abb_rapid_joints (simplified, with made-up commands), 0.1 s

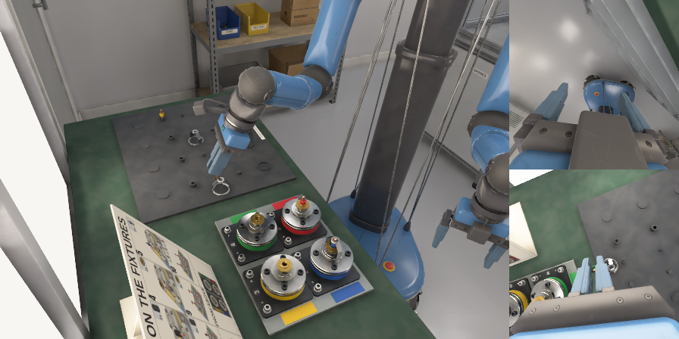R joints 4 19 100 -17 -100 -144, 594 -316 122, 30 -31 -90, -71 -70 0, 12. L joints 4 9 105 0 -114 -4, 477 240 46, 0 0 -100, 0 -100 0, 94. Torso joints 725. Base. Camera 1133 81 704, -66 -36 -66, -49 87 2
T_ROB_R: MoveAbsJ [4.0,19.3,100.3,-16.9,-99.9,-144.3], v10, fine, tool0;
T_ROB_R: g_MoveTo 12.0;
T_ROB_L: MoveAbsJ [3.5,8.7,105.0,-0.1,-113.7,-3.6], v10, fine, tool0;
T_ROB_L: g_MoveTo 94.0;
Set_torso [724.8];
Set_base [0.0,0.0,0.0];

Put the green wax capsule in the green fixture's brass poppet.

T_ROB_R: MoveAbsJ [-3.1,23.3,95.7,-19.0,-101.1,-138.1], v400, fine, tool0;
T_ROB_R: g_MoveTo 0.0;
T_ROB_L: MoveAbsJ [3.6,8.7,105.0,0.0,-113.7,-3.6], v10, fine, tool0;
